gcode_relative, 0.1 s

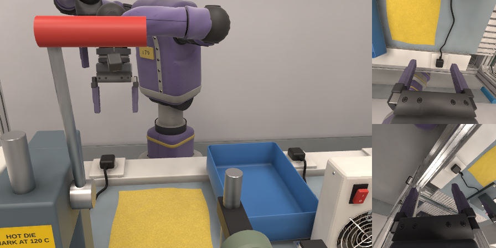R 356 47 260, 0 0 -100, 0 100 0, 68. L 444 231 217, 15 14 -98, 69 -72 0, 68. Camera 870 755 468, -72 -57 -40, -62 78 2

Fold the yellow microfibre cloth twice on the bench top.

T1 G91 G1 X-0.1 Y0.0 Z-3.2
T2 G91 G1 X0.0 Y-0.1 Z-3.4
